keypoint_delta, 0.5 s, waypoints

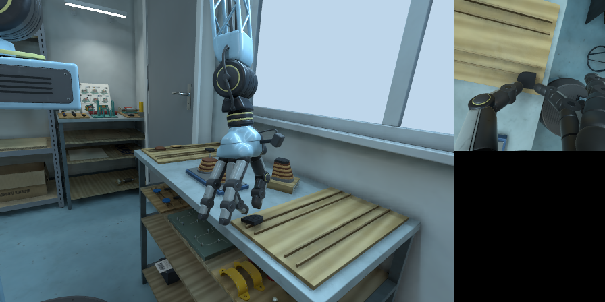R 69 250 498, 18 96 -22, -70 -3 -71, 22, tips 0 -25 175, 30 110 168, 0 19 177, -30 112 167. Base. Camera 307, 2 25 97, 100 -7 0

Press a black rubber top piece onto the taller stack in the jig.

R501500501492500491509501509t500506500i500514489m500493501r500513490 B500500500
